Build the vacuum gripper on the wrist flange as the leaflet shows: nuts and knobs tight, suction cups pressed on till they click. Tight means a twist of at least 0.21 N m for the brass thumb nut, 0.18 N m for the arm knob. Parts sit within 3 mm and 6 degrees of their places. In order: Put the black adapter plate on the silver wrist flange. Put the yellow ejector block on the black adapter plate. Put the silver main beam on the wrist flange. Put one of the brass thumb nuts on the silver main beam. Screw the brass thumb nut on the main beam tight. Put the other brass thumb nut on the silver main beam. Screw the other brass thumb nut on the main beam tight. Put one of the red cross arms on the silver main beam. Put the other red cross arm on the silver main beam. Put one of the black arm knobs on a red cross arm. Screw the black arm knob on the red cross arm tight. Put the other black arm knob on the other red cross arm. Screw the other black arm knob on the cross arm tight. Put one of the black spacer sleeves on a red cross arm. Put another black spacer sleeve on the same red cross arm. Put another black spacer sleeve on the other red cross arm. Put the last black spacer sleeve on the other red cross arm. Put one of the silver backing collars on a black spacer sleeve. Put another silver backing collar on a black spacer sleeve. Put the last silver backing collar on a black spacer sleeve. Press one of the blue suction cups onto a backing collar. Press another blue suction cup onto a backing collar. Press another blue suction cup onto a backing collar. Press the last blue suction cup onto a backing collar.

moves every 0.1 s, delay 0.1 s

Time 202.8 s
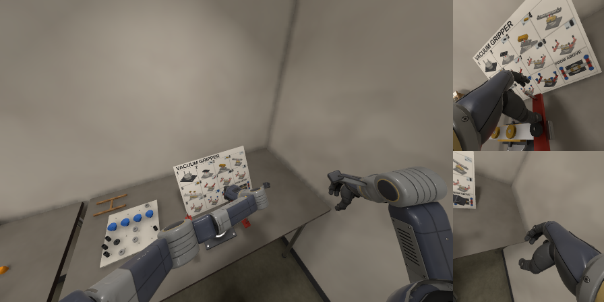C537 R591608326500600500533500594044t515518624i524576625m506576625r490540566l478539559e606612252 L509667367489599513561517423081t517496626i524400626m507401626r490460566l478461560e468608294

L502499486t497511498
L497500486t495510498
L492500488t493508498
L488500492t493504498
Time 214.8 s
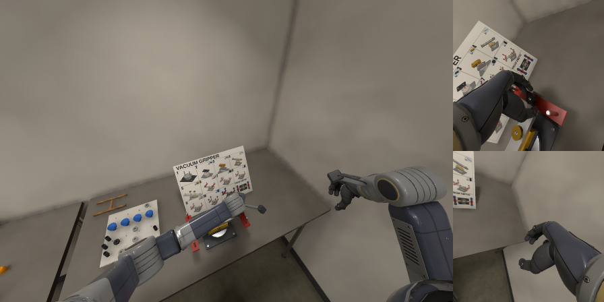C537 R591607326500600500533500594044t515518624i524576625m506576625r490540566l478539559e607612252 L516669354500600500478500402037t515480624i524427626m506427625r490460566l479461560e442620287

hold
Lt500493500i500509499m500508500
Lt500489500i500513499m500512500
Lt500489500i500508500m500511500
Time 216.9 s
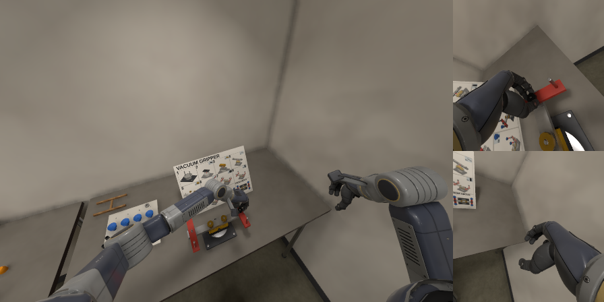C537 R591607326500600500533500594044t515518624i524576625m506576625r490540566l478539559e607612252 L516669354500600500411500454012t525468623i524437626m505444623r490459557l478458551e434612293

L501499496t483480492m501503498
hold
Lt494490497i498508498m501502499
Lt502499500i499500500m500501500r500501500
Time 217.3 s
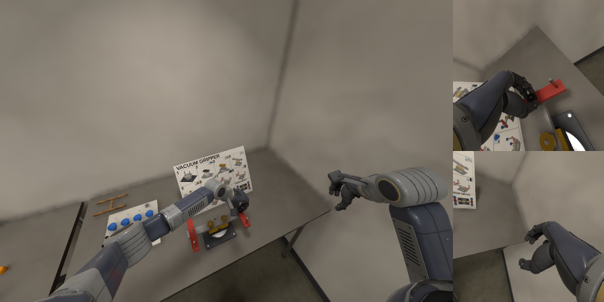C537 R591607326500600500533500594044t515518624i524576625m506576625r490540566l478539559e607612252 L516669354500600500411500454013t523469624i525437625m505443624r490457556l478458551e433612294

Lt502501500i500498500m500499500
Lt500502500i500497500m500497500
Lt499503500i500497500m500495500
Lt496508500i499493500m500487501r500501502l500501501
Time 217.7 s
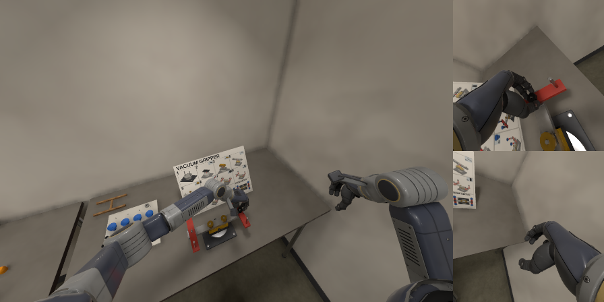C537 R591607326500600500533500594044t515518624i524576625m506576625r490540566l478539559e607612252 L516669354500600500411500455017t526471624i524434626m505443624r490458556l478458551e433611294

Lt494508500m501483501r500501506l501503503
Lt493505501m502486501r500500505l500501503
Lt494502501m501495501r500501503l501502504
Lt496501500m500501500r500500502l501501505
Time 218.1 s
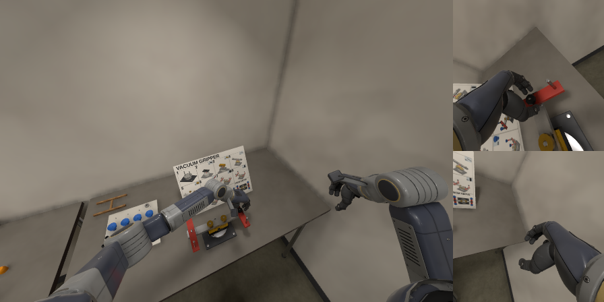C537 R591607326500600500533500594044t515518624i524576625m506576625r490540566l478539559e607612252 L516669354500600500411500455036t519479624i523428626m506426625r490459561l478460554e433612294

Lm500502500r500500502
Lr500500502l500500503
L499499498501491500500r500500502e502507494
L499499498500475500500r500500502e504516486
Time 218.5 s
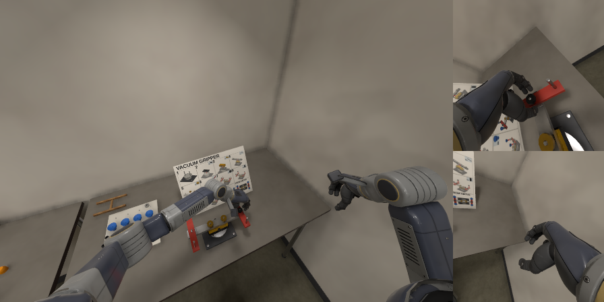C537 R591607326500600500533500594044t515518624i524576625m506576625r490540566l478539559e607612252 L516669354500600500411500455037t516479624i523427626m506427625r490459563l479461558e433612294

L499499498500464500500r500500502
L500499499501459500500
L500499499501457500500
L499500499500454501500
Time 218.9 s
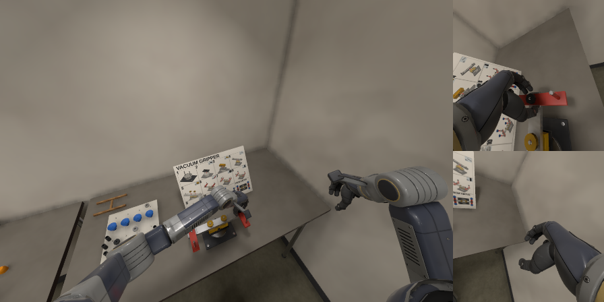C537 R591607326500600500533500594044t515518624i524576625m506576625r490540566l478539559e607612252 L516669354500600500441500419037t515480624i523427626m506427625r490459566l479461559e436618288

L499500500500451501500
L500499499501460501500
L500498499501480501500
hold
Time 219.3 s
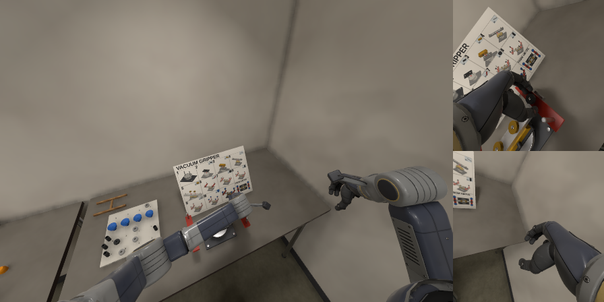C537 R591607326500600500533500594044t515518624i524576625m506576625r490540566l478539559e607612252 L516669354500600499503499400037t515480624i523427626m506427625r490459566l479461559e448620287

hold
hold
hold
Lt500496500i500505500m500504500
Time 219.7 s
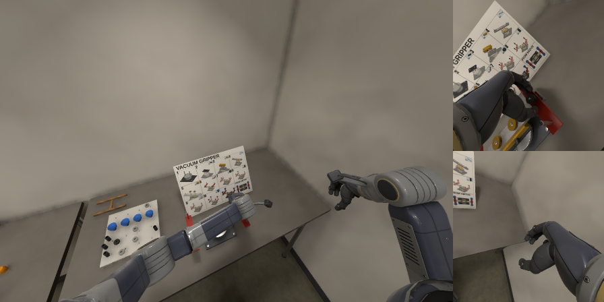C537 R591607326500600500533500594044t515518624i524576625m506576625r490540566l478539559e607612253 L516669354499600500508500400037t515480624i523427626m506427625r490459566l479461559e450620287

Lt500488500i500513500m500512500
Lm500512500
Lt499494500m500505500
Lt500494498i499505498m500503498
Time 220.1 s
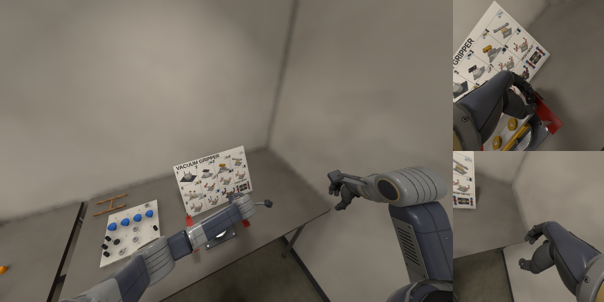C537 R591607326500600500533500594044t515518624i524576625m506576625r490540566l478539559e606612252 L516669354499600500508500400020t515471625i524437626m506436626r490459566l479461559e450620287

Lt502478492i498512495m499510495r500500498l500499498
Lt504467485i497517493m499516492r500500497l501500497
Lt503473489i498514495m499513494r500500497l501499497
L498499499t503472489i498515495m500514494r500500497l501499498
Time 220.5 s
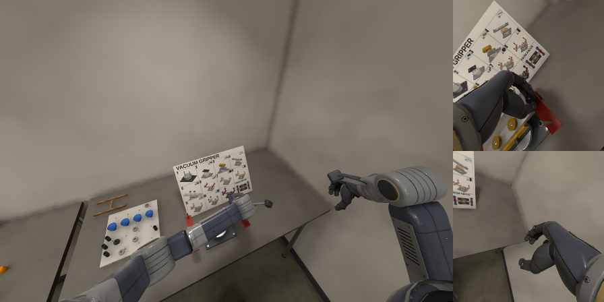C537 R591607326500600500533500594044t515518624i524576625m506576625r490540566l478539559e606612252 L516669354499600499508500400016t516469624i524439625m506437625r490459563l479461557e450620287

Li497516494r500500497l500500498
L499499499500503499500r500500497l500500498e496498502
L499499499500516500500t502474490i497515495r500500497l500500498e486500500
L499499499500531500500t502475491i498514495m500513495l500499498
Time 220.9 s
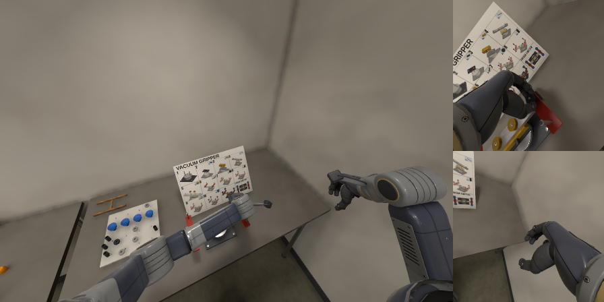C537 R591608326500600500533500594044t515518624i524576625m506576625r490540566l478539559e606612252 L516669354499600500503500400016t516469624i523439625m506437625r490459560l479460554e449620287

L498499499500538500500t500476491m500512495r500499497l500499498
L499499498500539499500t497478492i498512496m499509497l500499498e475496502
L500499498500540499500t494477491i498514495
L500499497500540500500t491476491i497516494m500507497r499499499l500499499
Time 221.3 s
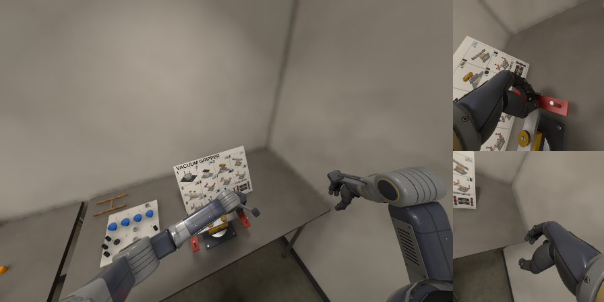C537 R591607326500600500533500594044t515518624i524576625m506576625r490540566l478539559e607612252 L516669354499600500450499414014t524468624i524438626m505441624r490459557l478459552e439620287

L500499498500540500500t489477491
L499499499500537499500t486480492m501508496r499499499
L499498498500523499500t483482493i498515495m501507497r500499499
L499498498500509500500t490480493m501508496
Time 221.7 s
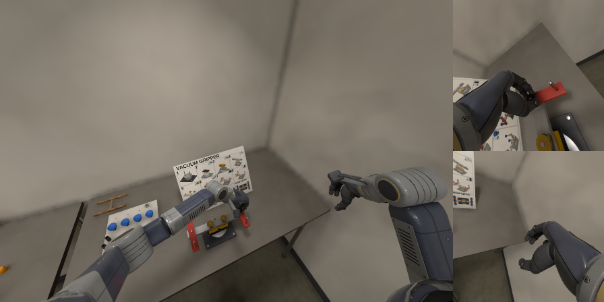C537 R591608326500600500533500594044t515518624i524576625m506576625r490540566l478539559e607612252 L516669354500600500413500452010t529465623i523439626m505442624r490458556l478458551e434614292

L498498498500503500500
Lt491483494i498511496m500509496
Lt491485495i498510497m500508497
Lt493487496i498509497m500507497
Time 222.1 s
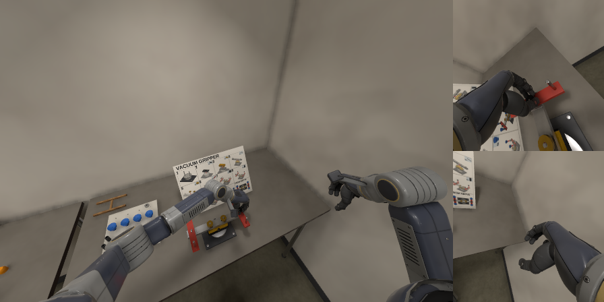C537 R591608326500600500533500594044t515518624i524576625m506576625r490540566l478539559e606612252 L516669354500600500411500455008t527464623i524442625m506440624r490457556l478458551e434614292

Lt493494498i499504498m500502498r500501502l500501501
Lt492506500i500494499m500494500r500502507l501501503
Lt491514502i501487500m501488501r500502506l501503506
Lt490516502i500486500m501488501l501502507
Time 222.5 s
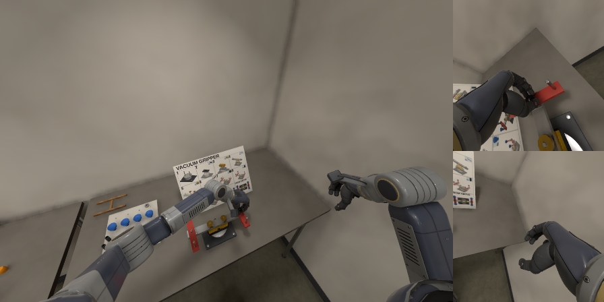C537 R591608326500600500533500594044t515518624i524576625m506576625r490540566l478539559e606612252 L516669354500600500410500456015t526467623i523438625m506436624r490459560l478459553e434614292

Lt490512500i500491500r500500502
Lt495504500i500497500m500498500r500500502l500500502
Lt498500500r500500502l500500501
L500498499r500500502
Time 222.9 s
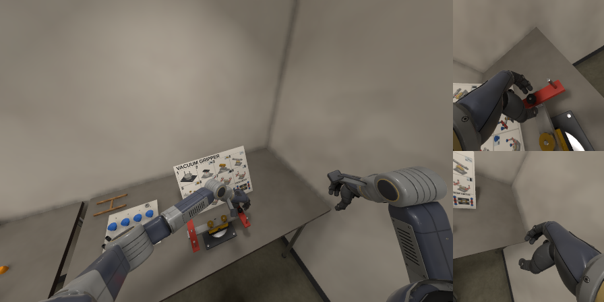C537 R591608326500600500533500594044t515518624i524576625m506576625r490540566l478539559e607612252 L516669354500600500410500455040t514481624i524426625m507427625r490460564l479461559e434613292

L499492499r500500502
L498484499500499500500
L497472499500496500500
L496462498500493500500e491490506
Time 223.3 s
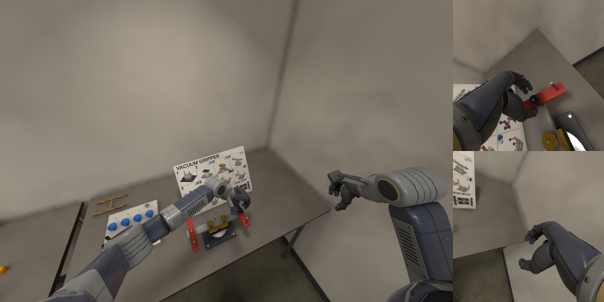C537 R591608326500600500533500594044t515518624i524576625m506576625r490540566l478539559e607612252 L516664354500600500411500454039t515480625i524426625m507427625r490460566l479461559e433613293

L490455496500491500500e486489506
L481456494500490500500
L468467492500490501500
L457481490500490501500
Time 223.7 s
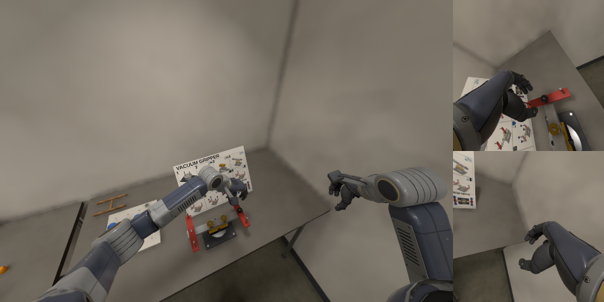C537 R591608326500600500533500594044t515518624i524576625m506576625r490540566l478539559e606612252 L510646353500600501418501442039t515480625i524426625m507427625r490460566l479461559e427609294

L451495490499489500500
L449505491499489500500e474514470
L449510490500490500500e476514466
L449511489500490500500
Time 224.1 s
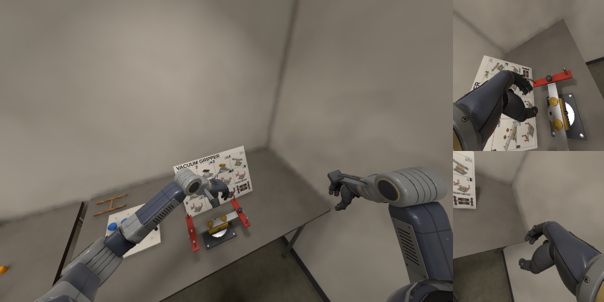C537 R591608326500600500533500594044t515518624i524576625m506576625r490540566l478539559e607612252 L489644349500600501429500430039t515480625i524426625m507427625r490460566l479461559e416615284

L449510490499490500500
L449510491499490501500
L449510491500490501500
L450511490500489500500e494510465
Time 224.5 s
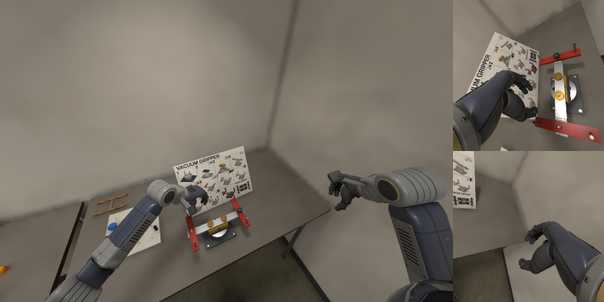C537 R591608326500600500533500594044t515518624i524576625m506576625r490540566l478539559e607612252 L467649346500600500441500419039t515480625i524426625m507427625r490460566l479461559e409621267

L450512490499489500500
L450511491500490501500
L450511491500490501500
L450512491499489500500
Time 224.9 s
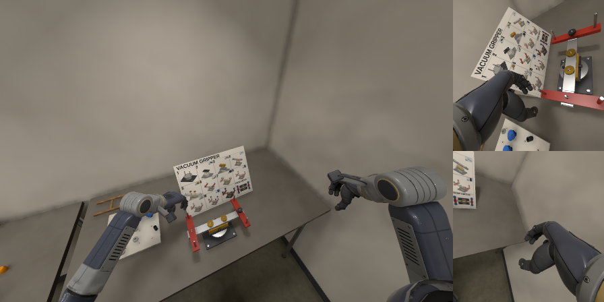C537 R591608326500600500533500594044t515518624i524576625m506576625r490540566l478539559e607612252 L445654342500600501455500411039t515480625i524426625m507427625r490460566l479461559e408626251

L449512490499489500500e501503478
L449512489500490501500e501501479
L450511489500490501500e502501482
L452511489500489500500e502501486
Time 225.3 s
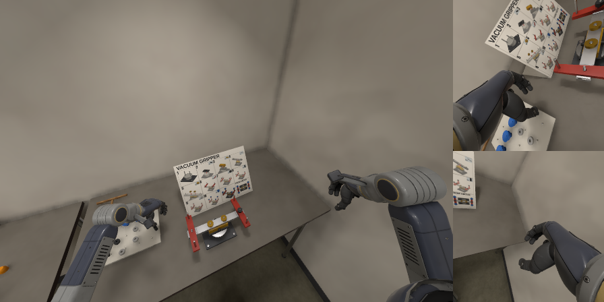C537 R591608327500600500533500594044t515518624i524576625m506576625r490540566l478539559e607612253 L423660338499600500470500405039t515480625i524426625m507427625r490460566l479461559e410628240

L452511491500489500500
L451511492500490500500
L451511492500490501500
L450511491500489501500
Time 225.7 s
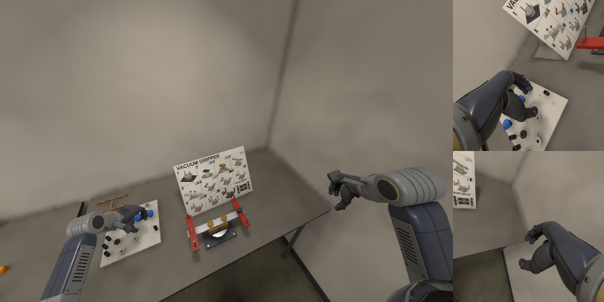C537 R591608327500600500533500594044t515518624i524576625m506576625r490540566l478539559e607612253 L401665335500600500485500401039t515480625i524426625m507427625r490460566l479461559e410628235

L451513489500489500500e492495496
L452514489500489500500
L456518490500490501500
L462523491500491501500
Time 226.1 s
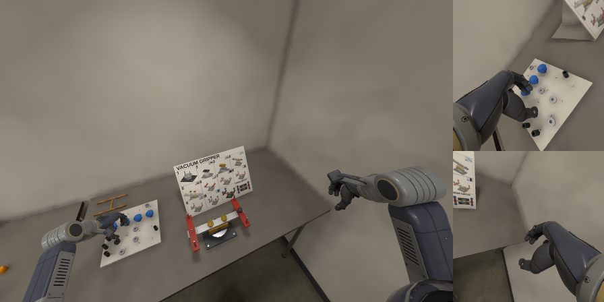C537 R591607327500600500533500594044t515518624i524576625m506576625r490540566l478539559e607612253 L380671331500600500502500400039t515480625i524426625m507427625r490460566l479461559e407626234

L473526494500492500500
L485527496500493500500
L494522498501495501500
L498516499
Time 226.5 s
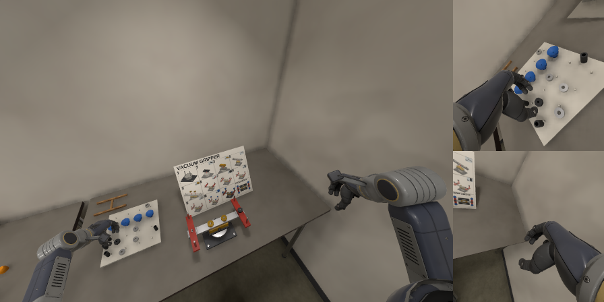C537 R591607327500600500533500594044t515518624i524576625m506576625r490540566l478539559e607612253 L370683329500600499513499401039t515480625i524426625m507427625r490460566l479461559e407626235

L500508499500499501500
L501502499
L501499500500500500500
hold
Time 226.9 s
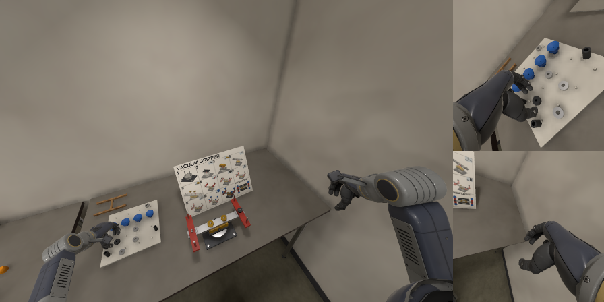C537 R591608327500600500533500594044t515518624i524576625m506576625r490540566l478539559e607612253 L369686329499600500515500401039t515480625i524426625m507427625r490460566l479461559e408627235

L500500499
L500506499
L501512499
L501513499e499499501
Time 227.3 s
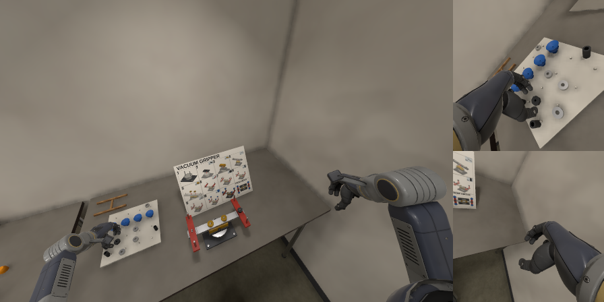C537 R591608327500600500533500594044t515518624i524576625m506576625r490540566l478539559e607612253 L369688329499600500515500401039t515480625i524426625m507427625r490460566l479461559e408627236

L500512499
L500510498
L500507498
L500503499
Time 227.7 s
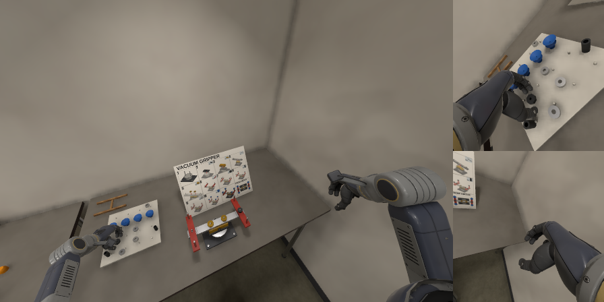C537 R591608327500600500533500594044t515518624i524576625m506576625r490540566l478539559e607612253 L370693328499600499515499401039t515480625i524426625m507427625r490460566l479461559e408627236

hold
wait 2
Lt500491500i500508500m500508500
Lt500487500i500512500m500512500
Lt500491500i500509500m500508500
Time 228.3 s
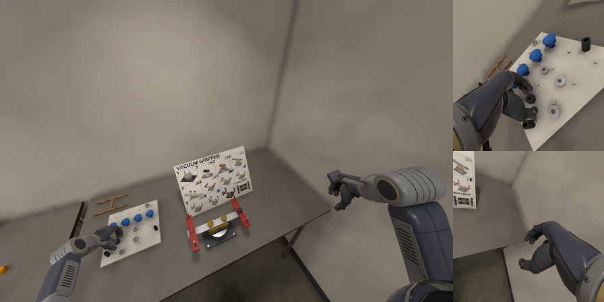C537 R591608327500600500533500594044t515518624i524576625m506576625r490540566l478539559e607612253 L369694329499600500515500401034t515478625i524428625m507429625r490460566l479461559e408627237

Lt501495499i499503499m500502499
Lt501491497i499503499m499503498r500500497l500500498
Lt501488496i499504498m499505497l501500497
Li499505499r500500497
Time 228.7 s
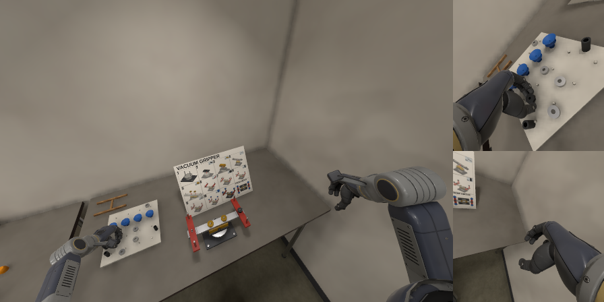C537 R591608327500600500533500594044t515518624i524576625m506576625r490540566l478539559e607612253 L369694329499600500515500401019t515470624i524435625m506436625r490460565l479461559e408627237

Li499507498m500506498r500500497l501499497
hold
Lr500500497l500500498
Lt500489497r500499497l500500498
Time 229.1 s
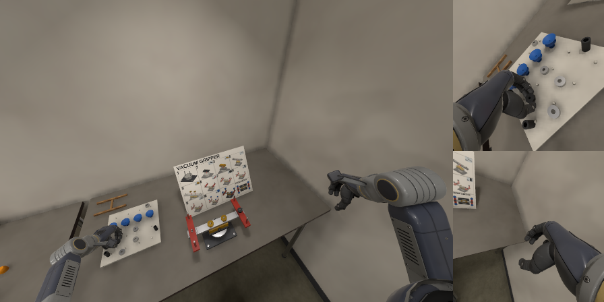C537 R591608327500600500533500594044t515518624i524576625m506576625r490540566l478539559e607612253 L369694329499600500515500401018t515469624i523436625m506436624r490460561l479460555e408627237

hold
L500499499r500499498l500499498
L500492499
L501484500r500499498
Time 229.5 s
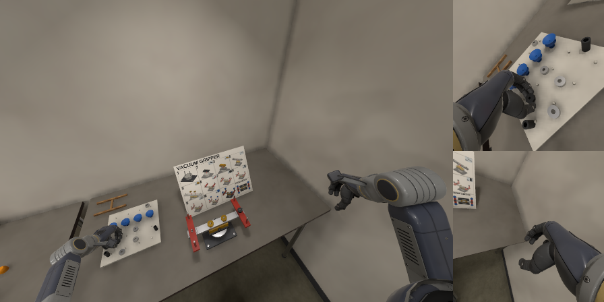C537 R591608327500600500533500594044t515518624i524576625m506576625r490540566l478539559e607612253 L369694329499600500515500401018t514469624i523436625m506437625r490459558l479460553e408627237

L509477500500501500500
L520473499500503500500r499499499l500499499
L533474499500504500500
L542478500500503500500t501488496e519509492
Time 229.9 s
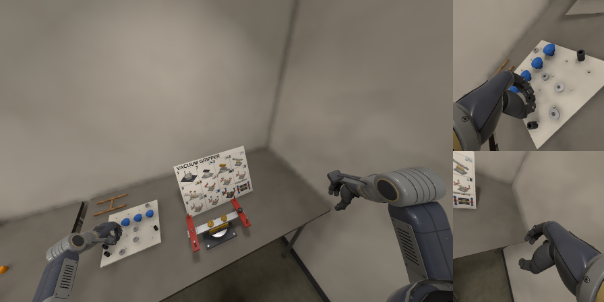C537 R591608327500600500533500594044t515518624i524576625m506576625r490540566l478539559e607612253 L374684329499600500513500401018t514469624i523436625m506437625r490458556l478459552e410628234

L546481500500503500500e521509493
L547483500500504499500
L547485501500504499500t501488497i499507498
L548486501500504500500e538512505
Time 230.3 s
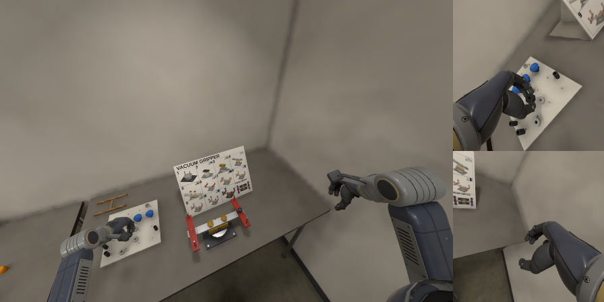C537 R591608327500600500533500594044t515518624i524576625m506576625r490540566l478539559e607612253 L393676329499600500507500400018t514469623i523436625m506436625r490458556l478458551e420633231

L548486500500504500500e546512509
L547485500499504500500e544508509
L547484500499504500500
L547485500500504499500
